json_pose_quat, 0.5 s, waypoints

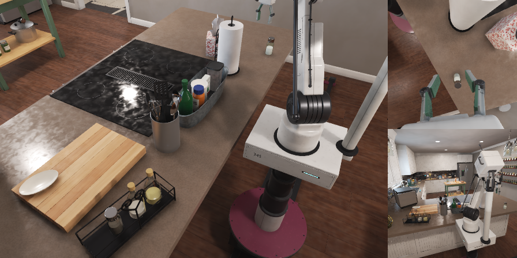R -641 -395 1200, -1 0 -100, -24 -97 0, 65. Camera 997 7 1882, -64 -34 -69, -47 88 0
{"arm": {"position": [-0.641, -0.395, 1.200], "rotation": [0.001, 0.992, -0.122, -0.006], "gripper": 0.065}}

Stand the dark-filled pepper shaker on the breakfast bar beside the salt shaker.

{"arm": {"position": [-0.465, -0.435, 1.254], "rotation": [-0.003, 0.992, -0.122, -0.011]}}
